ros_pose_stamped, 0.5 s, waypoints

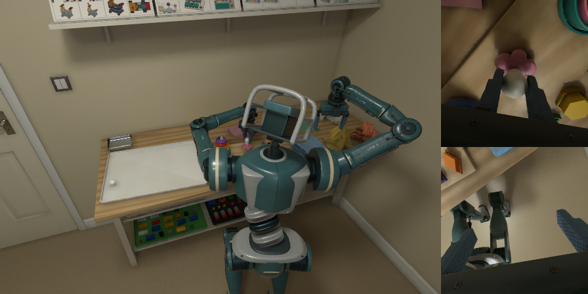R 285 -303 289, 0 0 -100, 0 -100 0, 110. L 488 52 73, 0 0 -100, -71 -70 0, 30. Base. Camera -729 186 909, 81 2 -59, 1 -100 -1
right_pose: {position: {x: 0.2853, y: -0.3035, z: 0.2891}, orientation: {x: 1.000, y: -0.001, z: 0.000, w: 0.000}}
right_gripper: {position: 0.1100}
left_pose: {position: {x: 0.4884, y: 0.0515, z: 0.0733}, orientation: {x: 0.922, y: -0.387, z: 0.000, w: 0.001}}
left_gripper: {position: 0.0303}
base: {forward: 0.0000, left: 0.0000, turn_left: 0.000}

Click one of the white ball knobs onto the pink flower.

right_pose: {position: {x: 0.2853, y: -0.3035, z: 0.2890}, orientation: {x: 1.000, y: -0.001, z: 0.000, w: 0.000}}
left_pose: {position: {x: 0.4880, y: 0.0513, z: 0.0637}, orientation: {x: 0.922, y: -0.387, z: 0.001, w: 0.001}}
left_gripper: {position: 0.0012}
